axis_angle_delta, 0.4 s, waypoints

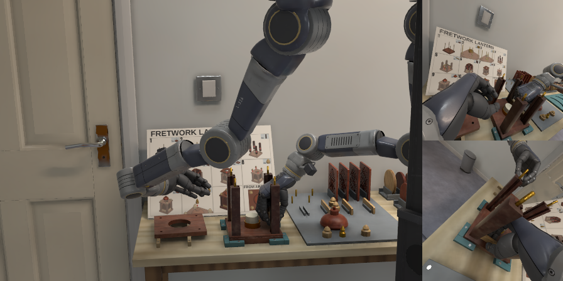R 424 -13 39, -1 0 -100, 49 87 -1, 10, tips 15 35 124, 24 60 126, 7 60 125, -10 43 56, -22 42 51. L 502 167 146, -36 -79 -49, -83 51 -22, 11, tips 15 -34 124, 21 -60 126, 4 -60 125, -12 -60 122, -28 -62 109. Base. Camera -662 887 581, 82 -53 -21, -54 -84 -3

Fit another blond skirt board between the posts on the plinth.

right position: 0.1 0.0 0.4; rotation: 1.00 -0.02 0.04 0.1; gripper: 1.2; thumb: 0.0 -0.2 0.0; index: -0.1 0.0 0.0; middle: 0.0 0.1 0.0; ring: 0.0 -0.2 0.6; little: 0.0 -0.2 0.5
left position: 0.0 0.0 0.0; gripper: 1.0; thumb: 0.0 0.0 0.0; index: 0.0 0.0 0.0; middle: 0.0 0.0 0.0; ring: 0.0 0.0 0.0; little: 0.0 0.0 0.0
base: 0.0 0.0 0.0
